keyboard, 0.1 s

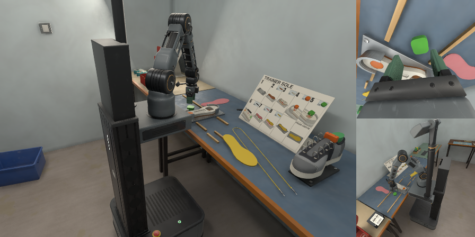R 91 526 1309, 0 100 -1, 28 1 96, 64. Base. Camera 599, 0 45 89, 100 -1 0

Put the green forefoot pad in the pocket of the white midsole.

> f8 w3 q1
